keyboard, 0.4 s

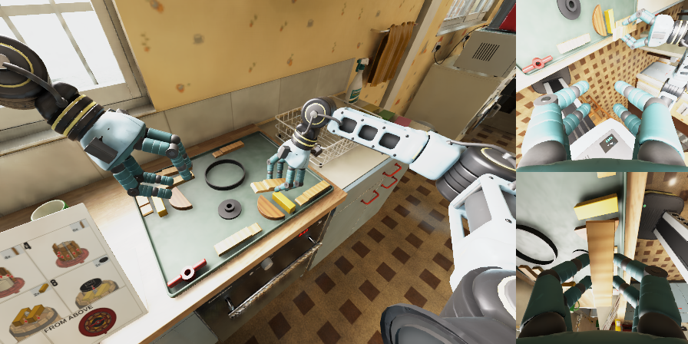R 60 429 402, -36 93 -12, 46 6 -89, 25, tips 19 -21 130, 19 20 130, -19 21 130, -19 -21 130. L -145 255 253, 63 78 3, 74 -61 28, 34, tips 19 25 131, 19 -25 131, -19 -25 131, -19 25 131. Base. Head -21 44. Camera 1496, 0 69 72, 100 0 0

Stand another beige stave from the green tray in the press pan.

R> a64 r55 s78 k7 e4 j11 x15 L> x1
